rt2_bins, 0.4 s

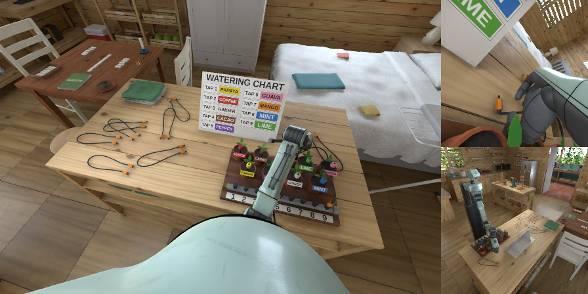R 684 -227 847, -6 -31 -95, 96 -28 3, 17, tips 22 31 129, 23 82 130, 8 52 90, -13 48 79. Base. Camera 102 18 1548, 59 15 -79, 25 -97 0

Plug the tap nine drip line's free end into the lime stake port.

0 131 127 144 128 128 128 217 128 128 128 128 128 128 128 128 128 128 128 128 128 128 128
